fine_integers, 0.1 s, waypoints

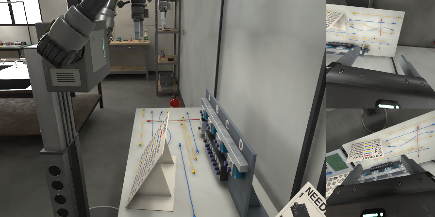R 313 47 637, 0 0 -100, 0 100 0, 110. L 404 517 676, 0 -1 -100, 6 100 -1, 110. Base. Camera 471 -1100 731, -4 93 -37, 100 4 0
31299,4677,63690,2,-31415,-4,11000,40381,51699,67632,1012,31364,-188,11000,0,0,0

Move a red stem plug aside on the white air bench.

31315,4746,63695,6,-31416,-4,11000,41566,51783,65106,3970,30765,-853,11000,0,0,0
